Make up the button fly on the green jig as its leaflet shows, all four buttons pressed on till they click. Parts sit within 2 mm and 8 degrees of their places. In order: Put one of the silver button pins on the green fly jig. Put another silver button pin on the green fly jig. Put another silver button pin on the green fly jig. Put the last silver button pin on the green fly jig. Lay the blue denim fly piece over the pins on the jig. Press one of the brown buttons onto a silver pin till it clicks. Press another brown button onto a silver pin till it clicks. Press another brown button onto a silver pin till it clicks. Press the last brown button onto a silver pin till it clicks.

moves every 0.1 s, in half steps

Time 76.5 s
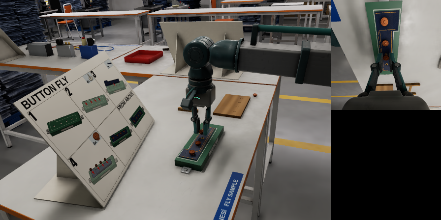C526 R521603426499600500410499544015e543549415

R506526512
R505522507
R503516502
R502514501
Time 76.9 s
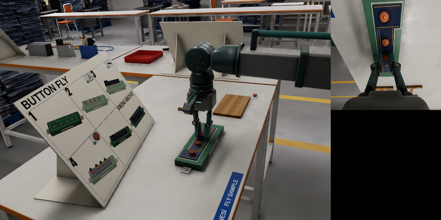C526 R521607427499600500410499544015e544552416

R500510500
R500508500
hold
hold
R500500500
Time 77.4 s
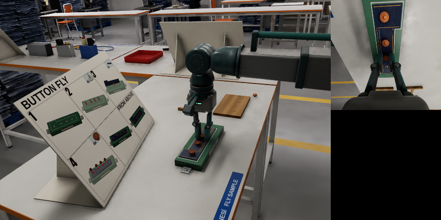C526 R521608427498600500410498544015e544553416

hold
hold
hold
R500500500500500500515
R500502500500500500510
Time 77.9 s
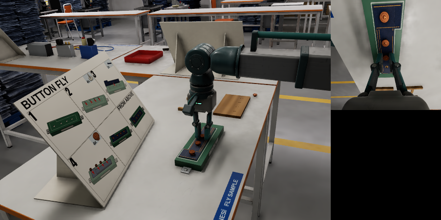C526 R521608427499600500410499544016e544553416

hold
hold
R499496502
R500488503
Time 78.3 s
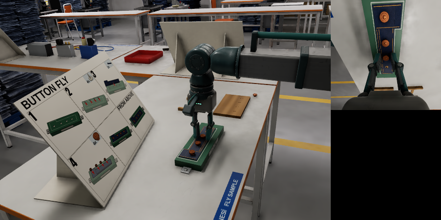C526 R521608427499600500410499544026e544553416

R505476509
R517462524
R535456546500500500504
R557468573
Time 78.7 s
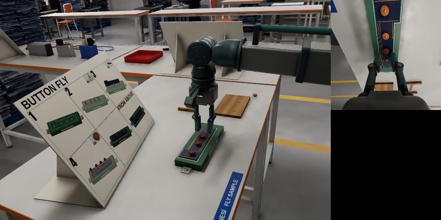C526 R524603431499600500410499544026e546548419

R574484594
R582496606
R587500609
R587502609
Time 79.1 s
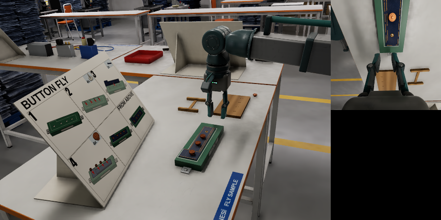C526 R537601448498600500410499544030e558547434

R589502610
R587500612501500498503
R587500612501500498503
R585500612501500498503
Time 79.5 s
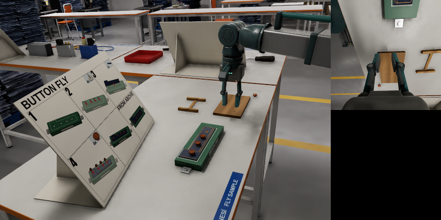C526 R552601467499600500410499544030e571547450

R583502611501500498497
R583502611
R585502612
R589502613
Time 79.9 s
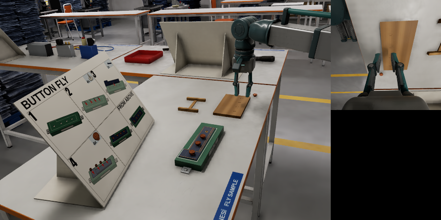C526 R566601486499600500410499544027e582547467

R586506608
R575516595
R559524577
R541526555
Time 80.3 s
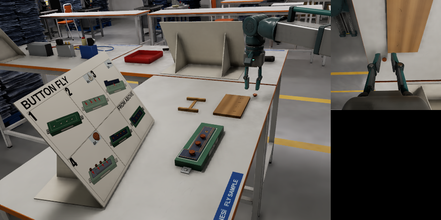C526 R579603503499600500410499544027e593549482

R526524535
R514518518
R508512509
hold
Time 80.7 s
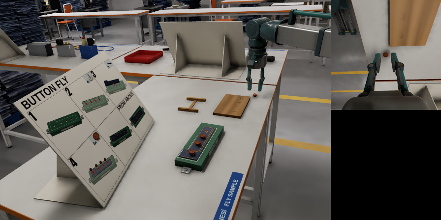C526 R583607508499600500410499544027e596552486

hold
R500502500
hold
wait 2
R503512502
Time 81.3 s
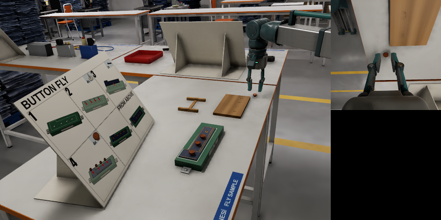C526 R583607508499600501410499544027e596552486

R506524505
R507532508
R505530507
R502522504
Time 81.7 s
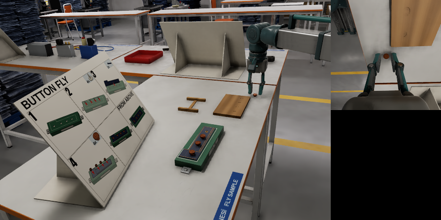C526 R584612509499600501410499544027e597556487

R500514503
hold
R499504502
R500502500
